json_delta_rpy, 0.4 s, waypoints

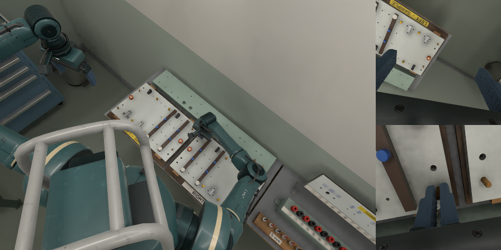R 485 -99 13, 1 0 -100, 32 95 1, 7. L 338 362 445, 0 0 -100, 0 100 0, 110. Base. Camera 67 -99 1047, 40 8 -91, 39 -92 9

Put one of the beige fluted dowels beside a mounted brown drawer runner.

{"right": {"position": {"x": -0.1, "y": -0.2, "z": -3.2}, "rotation": {"roll": 0.0, "pitch": 0.1, "yaw": 0.0}, "grip": 0.19}, "left": {"position": {"x": 0.7, "y": 0.0, "z": -0.3}}, "base": {"forward": 0.0, "left": 0.2, "turn_left": 0.0}}
